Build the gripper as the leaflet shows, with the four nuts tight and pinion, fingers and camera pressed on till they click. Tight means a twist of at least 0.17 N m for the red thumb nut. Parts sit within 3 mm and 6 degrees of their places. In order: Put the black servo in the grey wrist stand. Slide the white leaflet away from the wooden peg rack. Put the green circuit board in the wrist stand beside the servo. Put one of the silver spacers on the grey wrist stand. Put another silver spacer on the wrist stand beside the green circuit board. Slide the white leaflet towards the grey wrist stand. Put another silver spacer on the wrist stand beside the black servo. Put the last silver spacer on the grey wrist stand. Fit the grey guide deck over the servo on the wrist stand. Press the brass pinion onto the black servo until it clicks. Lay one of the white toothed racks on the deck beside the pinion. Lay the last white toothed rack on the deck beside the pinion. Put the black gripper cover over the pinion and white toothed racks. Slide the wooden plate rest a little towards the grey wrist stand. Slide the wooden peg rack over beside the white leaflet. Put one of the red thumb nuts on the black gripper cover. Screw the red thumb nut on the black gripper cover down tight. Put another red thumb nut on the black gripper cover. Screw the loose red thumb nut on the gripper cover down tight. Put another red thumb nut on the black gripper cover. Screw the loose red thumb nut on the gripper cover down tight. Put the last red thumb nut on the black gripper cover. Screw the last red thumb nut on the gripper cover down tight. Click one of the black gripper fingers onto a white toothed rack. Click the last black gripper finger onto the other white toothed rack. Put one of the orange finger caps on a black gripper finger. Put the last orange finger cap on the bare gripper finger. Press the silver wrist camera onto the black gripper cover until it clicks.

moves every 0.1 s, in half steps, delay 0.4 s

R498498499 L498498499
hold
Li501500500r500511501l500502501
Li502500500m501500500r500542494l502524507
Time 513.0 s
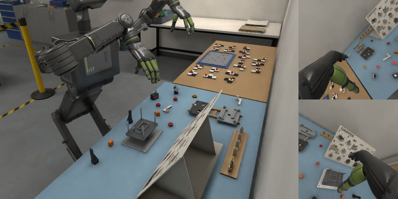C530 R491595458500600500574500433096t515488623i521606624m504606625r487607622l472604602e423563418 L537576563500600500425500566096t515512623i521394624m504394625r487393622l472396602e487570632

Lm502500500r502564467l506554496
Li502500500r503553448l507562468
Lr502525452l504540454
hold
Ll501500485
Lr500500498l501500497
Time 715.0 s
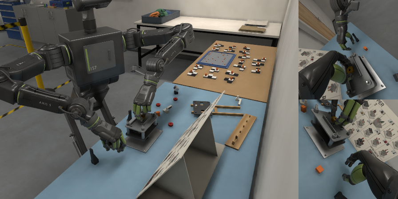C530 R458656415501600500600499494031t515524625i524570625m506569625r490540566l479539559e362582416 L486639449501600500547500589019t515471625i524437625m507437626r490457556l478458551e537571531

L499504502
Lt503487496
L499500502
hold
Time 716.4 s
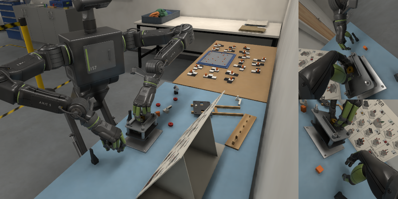C530 R458656415501600500600499494031t515524625i524570625m506569625r490540566l479539559e362582416 L486641449501600498547501588019t516471624i524437625m507437626r490457556l478458551e537573531

Lt500490498i499505499m500505498
Lt500497499i500502499m500502499
Lt500501500i500499500m500499500
Lt500503500i500497500m500496500
Lt500505500i500495500m500494500
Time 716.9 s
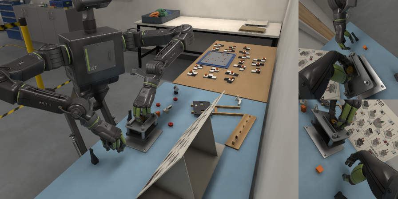C530 R458656415501600500600499494031t515524625i524570625m506569625r490540566l479539559e362582416 L486642449501600498547501589020t516472625i524437625m506437625r490457556l478458551e537573531

Lt500505500i500494500m500493500r500502503l500501504
Lt500502500m500496500r500503504l500501503
Li500498500r500501505l501502506
L499496502r500501503l500501503
L499484502t499499500
L499472502t499493500i500505500m500505500r500501505l500501504
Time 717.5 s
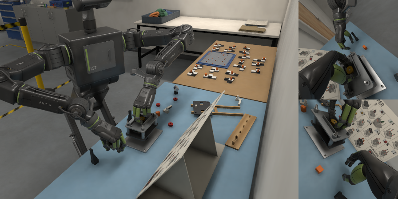C530 R458656415501600500600499494031t515524625i524570625m506569625r490540566l479539559e362582416 L486642449501600498547501589031t516477625i524431625m506431625r490458558l478459552e537573531

L501478504t499494500
Lt500494500m500505500
Lt500495500i500505500m500505500l501500501
Lt500495500i500505500m500505500
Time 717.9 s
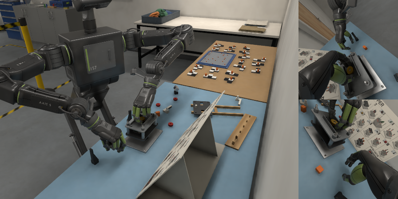C530 R458656415501600500600499494031t515524625i524570625m506569625r490540566l479539559e362582416 L486640449501600498547501589031t515476625i524430625m506430625r490460562l478460556e537572531

Lt500495500i500505500m500505500
L499498502t500495500i500505500m500506500
Lt500496500i500505500m500505500
Lt501491497i499504499m500504498r500500499l500500499
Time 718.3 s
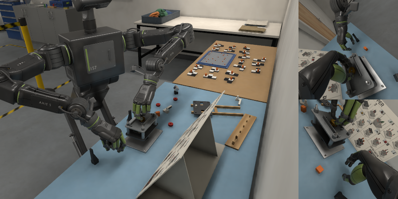C530 R458656415501600500600499494031t515524625i524570625m506569625r490540566l479539559e362582416 L486638449501600498547501588017t515469625i524437625m506437626r490460566l479461560e537571532

Lt500498500i500501500m500501500r500499500l500499500
Li500501500r500499500l500499500
Lt499503501r500500501l500500501
hold
